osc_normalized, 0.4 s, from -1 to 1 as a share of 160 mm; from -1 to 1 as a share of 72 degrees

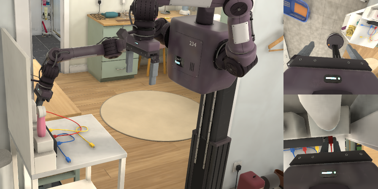R 572 -526 108, 34 -6 -94, -16 -99 0, 14. L 519 178 528, 0 0 -100, 0 -100 0, 110. Base. Camera 1255 1079 968, -58 -71 -40, -79 61 7

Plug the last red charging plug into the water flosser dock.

[-0.003, 0.001, 0.002, 0.000, 0.000, 0.000, 0.49, -0.004, 0.003, 0.002, 0.000, 0.000, 0.000, -1.00, 0.000, 0.000, 0.000]
